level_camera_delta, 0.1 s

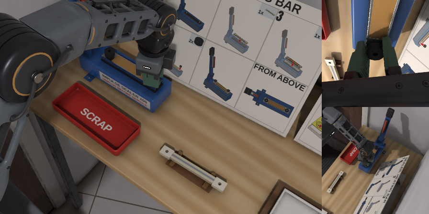R -3 723 605, 0 100 1, 29 0 96, 24. Camera 815, 2 81 58, 100 -2 0

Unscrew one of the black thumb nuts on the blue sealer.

R501499499500445499494
